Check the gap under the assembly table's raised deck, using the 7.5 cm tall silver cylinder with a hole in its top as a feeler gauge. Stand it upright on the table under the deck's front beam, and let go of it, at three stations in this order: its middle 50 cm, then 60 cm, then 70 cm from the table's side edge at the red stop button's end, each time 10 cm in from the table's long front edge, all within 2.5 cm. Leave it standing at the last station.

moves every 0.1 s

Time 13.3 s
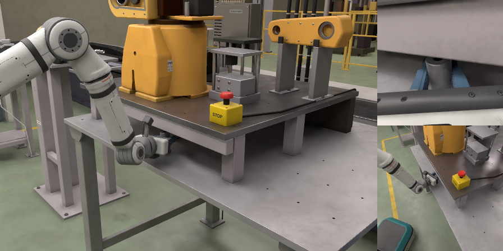C519 R486618559546512588589500454033e428527484

R485502520
R489503514
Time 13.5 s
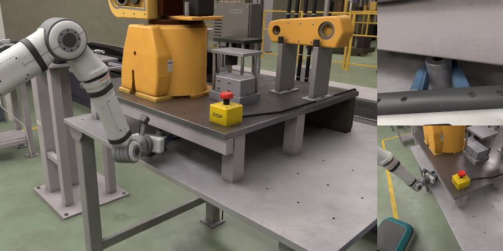C519 R483619563546512588589500454033e426527487

R494504507
R498504502500499500537
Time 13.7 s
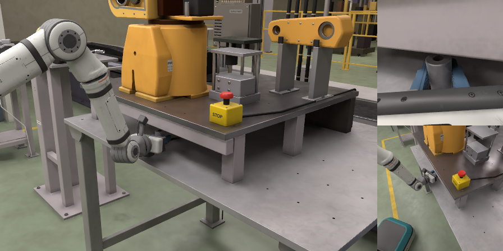C519 R482620564546512588589500454033e426528489

hold
hold
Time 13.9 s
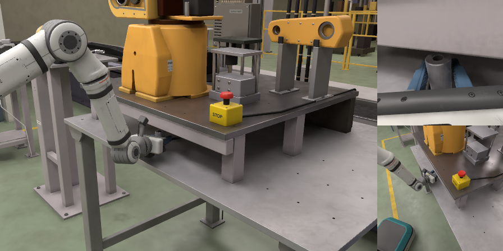C519 R482620564545512589589500455044e426528488

hold
hold
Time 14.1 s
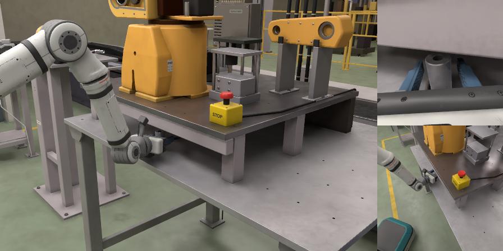C519 R482620564545512589589500455062e426528488

hold
hold
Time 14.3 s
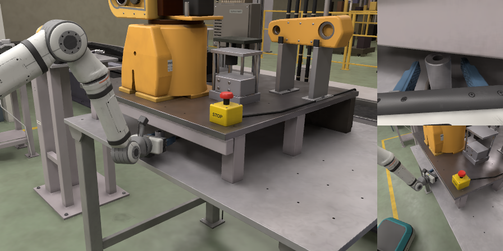C519 R482620564545512589589500455070e426528488

hold
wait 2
R492496489500499500500
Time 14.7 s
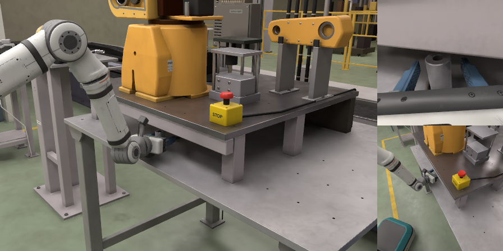C519 R482620564545512589589500455070e426528488

R485494478500498500500
R478494468500497500500
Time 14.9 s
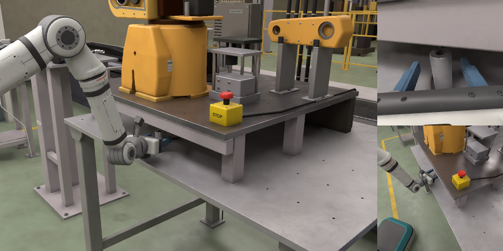C519 R479619560544512589590500456070e426526486

R474496464500496500500
R476498465500497500500
